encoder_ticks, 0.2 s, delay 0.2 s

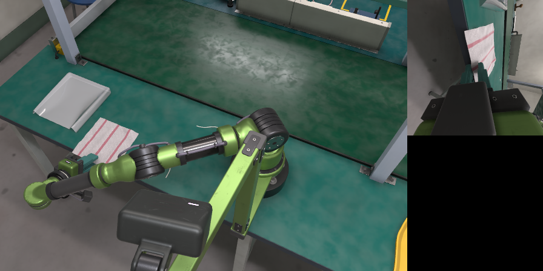R joints -47 86 -29 32 -64 126 -9, 473 190 753, 3 -87 -48, 1 -48 87, 16. Camera -121 571 1716, 28 -52 -81, -89 -45 -1
1516,3029,1724,2407,1314,3484,1944,16

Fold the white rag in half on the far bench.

1516,3027,1723,2407,1313,3486,1941,0
